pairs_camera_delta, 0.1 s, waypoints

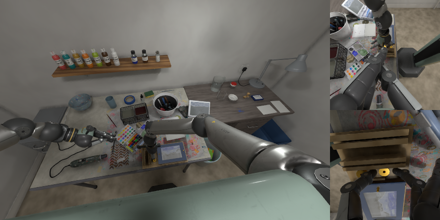R -88 311 848, -1 62 78, -14 -78 61, 34, tips 0 -27 145, 23 102 130, 0 24 146, -23 101 131. L -285 160 592, 72 32 61, 11 82 -57, 0, tips 0 -22 143, 23 -3 154, 0 -32 158, -23 -10 156. Base. Head -9 52. Camera 888, 0 -62 -78

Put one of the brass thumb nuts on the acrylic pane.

R: position x=+0 y=+2 z=+3 rotation rx=+0.0 ry=-0.3 rz=+0.7 grip=+2 thumb thumb_x=+0 thumb_y=+0 thumb_z=+0 index index_x=+0 index_y=+1 index_z=-1 middle middle_x=+0 middle_y=+2 middle_z=+0 ring ring_x=+0 ring_y=+2 ring_z=-2 | L: position x=+0 y=+0 z=+0 thumb thumb_x=+0 thumb_y=-15 thumb_z=-10 index index_x=+0 index_y=-6 index_z=+1 middle middle_x=+0 middle_y=+18 middle_z=-1 ring ring_x=+0 ring_y=+0 ring_z=-1 | base forward=+0 left=+0 turn_left=+0.0 | head pan=-0.1 tilt=+0.0
